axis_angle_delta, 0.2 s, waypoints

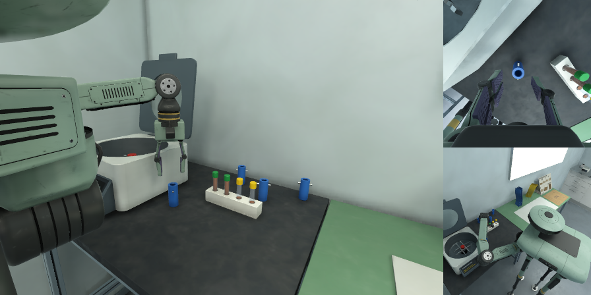R 602 64 133, 0 0 -100, 59 -80 0, 55. Base. Camera 68 -323 385, 89 36 -27, 38 -92 2

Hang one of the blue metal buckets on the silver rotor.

position: 0.0 -0.3 -1.8; rotation: -0.53 0.02 -0.85 0.4
base: -0.1 0.0 0.0
